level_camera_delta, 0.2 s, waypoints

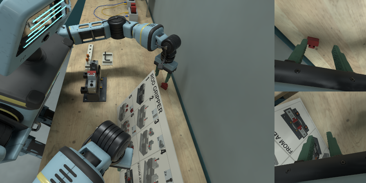R -30 568 157, 0 100 0, -99 0 12, 30. L 189 602 636, 0 100 0, -74 0 67, 58. Base. Camera 694, 7 75 65, 100 -9 0

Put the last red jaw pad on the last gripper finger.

R501500500 L504500501 B500500500
